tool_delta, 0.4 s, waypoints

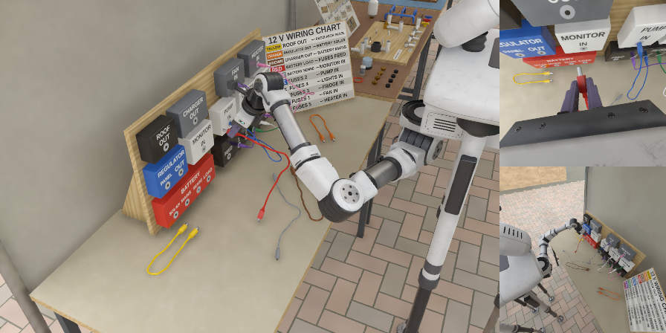R -83 751 1154, -49 83 28, 37 -10 92, 16. Base. Camera 1051, -3 61 79, 100 4 0

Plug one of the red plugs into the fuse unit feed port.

R435568618477488496485
